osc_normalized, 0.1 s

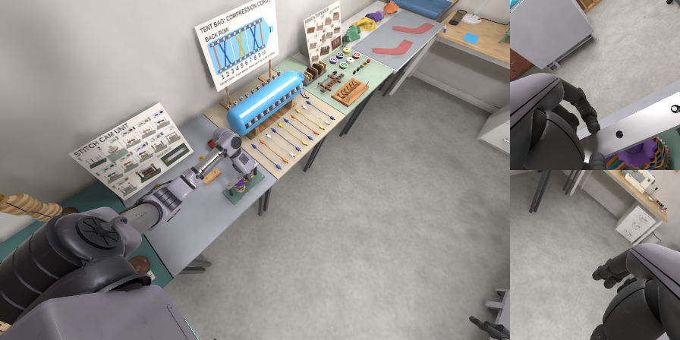R 455 -425 329, 0 0 -100, 100 0 0, 96, tips 15 -12 123, 26 105 124, 5 106 125, -16 106 122, -40 102 103. L 447 365 120, 1 9 -100, -17 98 9, 11, tips 15 -27 108, 22 -62 110, 5 -45 63, -12 -43 55, -28 -41 50. Base. Head 45 62. Camera 205 45 916, 33 33 -88, 71 -71 0

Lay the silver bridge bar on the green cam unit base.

[0.000, 0.000, 0.000, 0.000, 0.000, 0.000, -1.00, 0.000, 0.000, 0.000, 0.000, 0.000, 0.000, 0.000, 0.000, 0.000, 0.000, 0.000, 0.000, 0.000, 0.000, 0.000, 0.002, -0.002, -0.011, 0.000, 0.000, 0.000, 1.00, 0.000, 0.000, 0.000, 0.000, 0.000, 0.000, 0.000, 0.000, 0.000, 0.000, 0.000, 0.000, 0.000, 0.000, 0.000, 0.000, 0.000, 0.000, 0.000, 0.000]
